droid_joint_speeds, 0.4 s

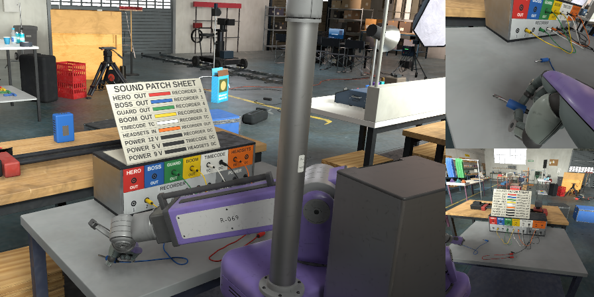R joints -44 72 23 -47 -59 125, 544 312 22, 35 29 -89, 63 -78 0, 0, tips 18 36 104, 19 59 104, 7 33 70, -8 29 64, -17 31 57. Torso joints 654. Base. Camera -695 729 751, 81 -51 -28, -52 -85 4

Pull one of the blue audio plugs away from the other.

[0.24, -0.03, -0.015, 0.21, 0.61, -0.77, 1.00, 0.000, 0.000, 0.000, 0.000, 0.000, 0.000, 0.000, 0.000, 0.000, 0.000, 0.000, 0.000, 0.000, 0.000, 0.000, 0.000, 0.000, 0.000, 0.000]
